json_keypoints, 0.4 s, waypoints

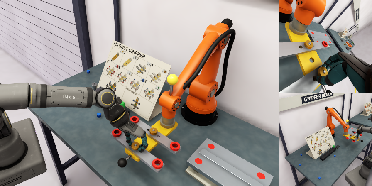R 477 -298 167, -1 0 -100, 61 -79 -1, 26, tips 13 19 104, 17 58 105, 3 58 105. Base. Camera 214 -746 782, 42 69 -60, 86 -51 1
{"arm": {"points": [478.1, -297.9, 286.7, 463.1, -279.2, 166.9, 491.4, -315.9, 166.6], "thumb": [12.9, 18.9, 104.5], "index": [17.2, 57.6, 105.2], "middle": [3.2, 57.9, 105.0]}, "base": [0.0, 0.0, 0.000]}

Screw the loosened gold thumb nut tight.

{"arm": {"points": [478.0, -297.8, 286.3, 469.3, -287.3, 166.4, 485.0, -307.7, 166.2], "thumb": [12.4, 25.0, 104.7], "index": [17.4, 50.1, 105.5], "middle": [3.1, 51.7, 105.1]}, "base": [0.2, -0.5, 0.000]}
